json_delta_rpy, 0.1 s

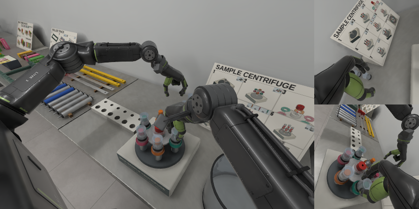R 432 -128 181, 3 1 -100, 39 92 2, 22, tips 16 25 124, 25 60 125, 7 64 125, -10 43 56, -22 42 51. L 634 25 158, 0 0 -100, -77 64 0, 48, tips 15 -15 124, 24 -79 125, 6 -79 125, -10 -40 66, -22 -40 59. Base. Camera 164 -307 550, 57 54 -62, 67 -74 -3

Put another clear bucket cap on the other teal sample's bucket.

{"right": {"position": {"x": 0.3, "y": -0.9, "z": 1.7}, "grip": 0.07, "thumb": {"thumb_x": -0.3, "thumb_y": -2.9, "thumb_z": 2.0}, "index": {"index_x": 0.2, "index_y": 2.3, "index_z": 0.7}, "middle": {"middle_x": 0.1, "middle_y": 1.6, "middle_z": 0.6}}}
